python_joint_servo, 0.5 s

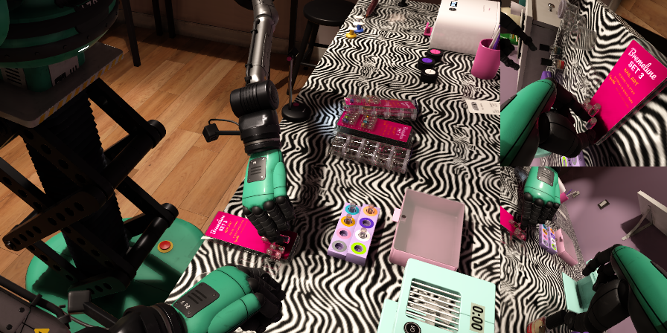R joints -59 116 28 83 26 45 36, 558 -319 115, 48 32 -82, 24 85 47, 40, tips 15 9 125, 15 84 126, 6 43 74, -10 40 66, -22 40 60. L joints 77 20 -96 91 44 -35 -9, 514 -106 31, 50 1 -87, -3 100 0, 5, tips 15 -32 124, 15 -62 126, 6 -43 74, -9 -40 66, -21 -39 59. Torso joints 230. Camera 658 -595 614, -28 70 -66, 93 37 0
right.servo_j([-1.023, 2.017, 0.482, 1.451, 0.453, 0.779, 0.621])
right.gripper.move(0.040)
right.move_thumb(0.015, 0.009, 0.125)
right.move_index(0.015, 0.084, 0.126)
right.move_middle(0.006, 0.043, 0.074)
right.move_ring(-0.010, 0.040, 0.066)
right.move_little(-0.022, 0.040, 0.060)
left.servo_j([1.338, 0.351, -1.680, 1.586, 0.776, -0.613, -0.162])
left.gripper.move(0.005)
left.move_thumb(0.015, -0.032, 0.124)
left.move_index(0.015, -0.062, 0.126)
left.move_middle(0.006, -0.043, 0.074)
left.move_ring(-0.009, -0.040, 0.066)
left.move_little(-0.021, -0.039, 0.059)
torso.move(0.230)

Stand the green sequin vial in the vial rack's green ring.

right.gripper.move(0.039)
right.move_thumb(0.015, 0.008, 0.124)
right.move_little(-0.021, 0.039, 0.059)
left.servo_j([1.250, 0.371, -1.655, 1.695, 0.392, -0.686, 0.002])
left.move_index(0.015, -0.062, 0.125)
left.move_ring(-0.010, -0.040, 0.065)
